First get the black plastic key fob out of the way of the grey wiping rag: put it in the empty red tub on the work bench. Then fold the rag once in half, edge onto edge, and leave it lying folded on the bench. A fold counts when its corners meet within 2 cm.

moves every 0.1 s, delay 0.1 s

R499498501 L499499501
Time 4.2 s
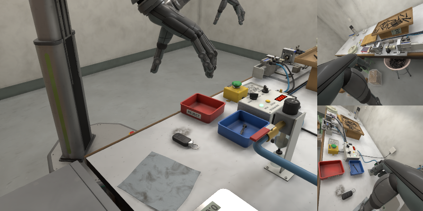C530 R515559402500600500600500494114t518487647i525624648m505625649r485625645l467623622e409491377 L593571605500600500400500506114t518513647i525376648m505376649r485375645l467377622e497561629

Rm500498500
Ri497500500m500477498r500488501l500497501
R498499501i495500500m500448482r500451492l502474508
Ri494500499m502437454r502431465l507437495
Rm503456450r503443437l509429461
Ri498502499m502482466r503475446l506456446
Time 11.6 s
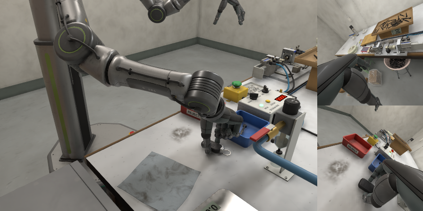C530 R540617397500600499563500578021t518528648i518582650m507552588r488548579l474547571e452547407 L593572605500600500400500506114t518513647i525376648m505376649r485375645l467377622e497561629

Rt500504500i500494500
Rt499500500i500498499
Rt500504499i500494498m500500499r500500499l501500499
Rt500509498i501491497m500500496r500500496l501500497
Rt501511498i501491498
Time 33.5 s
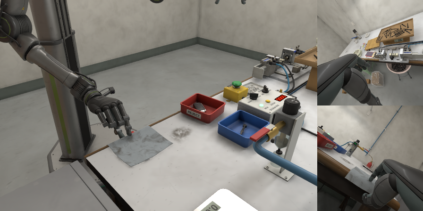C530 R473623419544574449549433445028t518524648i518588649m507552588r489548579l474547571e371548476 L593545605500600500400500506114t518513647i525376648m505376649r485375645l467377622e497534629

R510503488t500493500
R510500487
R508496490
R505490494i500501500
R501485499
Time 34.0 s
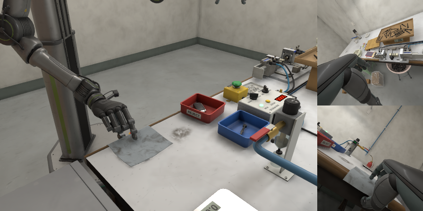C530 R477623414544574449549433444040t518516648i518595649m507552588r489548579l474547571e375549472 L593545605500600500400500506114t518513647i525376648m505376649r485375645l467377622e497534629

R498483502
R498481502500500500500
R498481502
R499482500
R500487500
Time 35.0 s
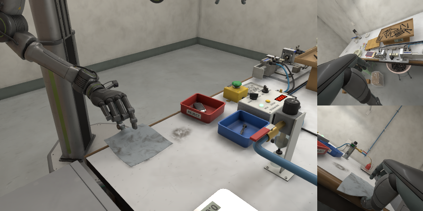C530 R477614414544574449549433444040t518516648i518596649m507552588r489548579l474547571e369547472 L593545605500600500400500506114t518513647i525376648m505376649r485375645l467377622e497534629

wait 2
R498500501t500503500i500497500
R498501502t500505500i500495500
R497502502t500505500i500495500
R497502502t500504500i500495500
R497502503t500504500i500495500
R497502503t500504500i500495500
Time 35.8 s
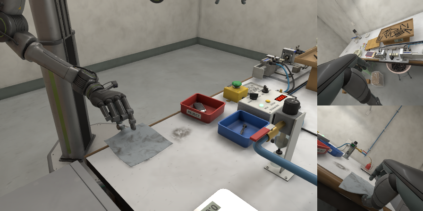C530 R476614415544574449549433444032t518521648i518589649m507552588r489548579l474547571e369547473 L593545605500600500400500506114t518513647i525376648m505376649r485375645l467377622e497534629

R497502503t500504500i500496500
R497502503t500504500i500496500
R497502503t500504500i500496500
R497502503t500504500i500496500
R497501502t500504500i500496500
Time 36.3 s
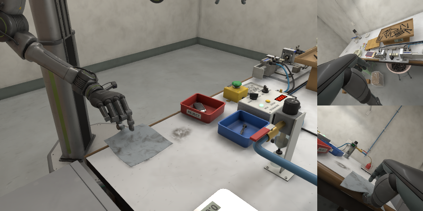C530 R475616416544574449549433444023t518527648i518583649m507551588r489548579l474547571e369547474 L593545605500600500400500506114t518513647i525376648m505376649r485375645l467377622e497534629

R497501502t500505500i500496500
R497501503t500505500i500495500
R497502503t500505500i500495500
R498502503t500505500i500495500
R498502502t500505500i500495500
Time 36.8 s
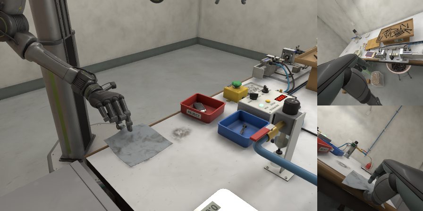C530 R474616417544574449549433444012t518534648i519577649m507551588r489548579l474547571e369546475 L593545605500600500400500506114t518513647i525376648m505376649r485375645l467377622e497534629

R498501502t500504500i500495500
Rt500505500i500495500
Rt499505500i500495500
Rt500505500i501495500
Rt500505500i501494500
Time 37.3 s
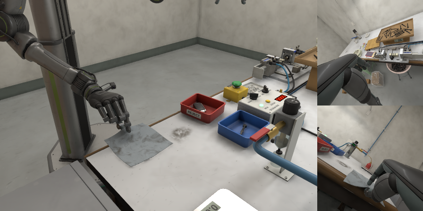C530 R474617418544574449549433444001t518542648i519569650m507552588r489548579l474547571e369547475 L593545605500600500400500506114t518513647i525376648m505376649r485375645l467377622e497534629

Rt500505500i501494500
Rt500505500i501494500
Rt500505500i501494499
Rt500506499i501494498
Rt500508499
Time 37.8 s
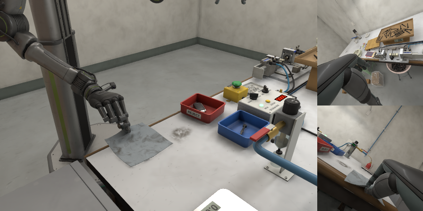C530 R474617418544574449549433444000t518546649i520564650m507552588r489548579l474547571e369547475 L593545605500600500400500506114t518513647i525376648m505376649r485375645l467377622e497534629

Rt500507498
Rt501510497i501490497m500500497r500500497l501500498
Rm500500496l501500497
Rm500500496r500500496
Rm500500496r500500497l501500497
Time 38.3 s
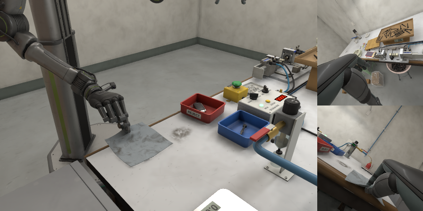C530 R474617418544574449549433444000t517547649i519563650m507552585r489548576l475547568e369547475 L593545605500600500400500506114t518513647i525376648m505376649r485375645l467377622e497534629

Rm500500496r499500497l500501497
Rm500500496r499500497
Rm500500496r500500497l500501497
Rr500501497
Rm500501497r500501497l500501498
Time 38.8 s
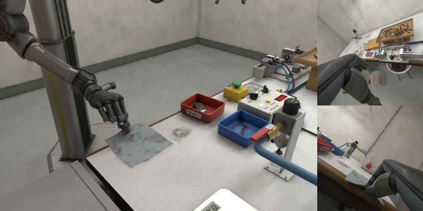C530 R474617418544574449549433444000t517547649i519563650m507552579r488548571l475548564e369547475 L593545605500600500400500506114t518513647i525376648m505376649r485375645l467377622e497534629

hold
Rr500502498l500501499
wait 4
R500499500501500500500
R500497499503500503500
R501495497506500505500
R502492495509500507500
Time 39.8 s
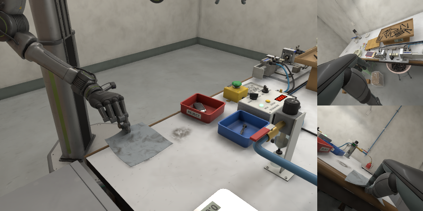C530 R474617418543575450549434444000t517547649i519563650m507553577r488551568l474549562e369546475 L593545605500600500400500506114t518513647i525376648m505376649r485375645l467377622e497534629

R503491494511500508500
R504490495512500509500
R505490495512500510500
R505490494512499510500
R506490493512499510500i502490497
